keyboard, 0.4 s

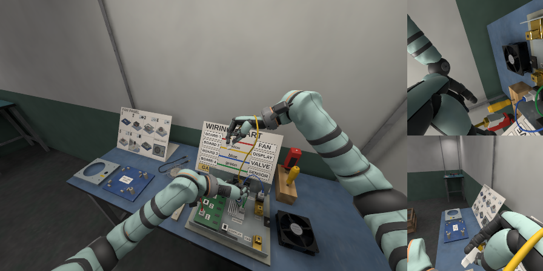R 74 247 327, -60 69 -41, -56 0 83, 0, tips -4 37 100, 15 37 102, 5 38 53. L 122 415 294, 54 48 69, -82 12 56, 33, tips 12 -8 104, 12 -71 105, 5 -37 63. Base. Camera 644, 0 57 82, 100 0 0

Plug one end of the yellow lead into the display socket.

L> d6 f9 w14 k2 e2 l1 x10 thumb 0 -5 0 index 0 7 0 middle -1 0 0
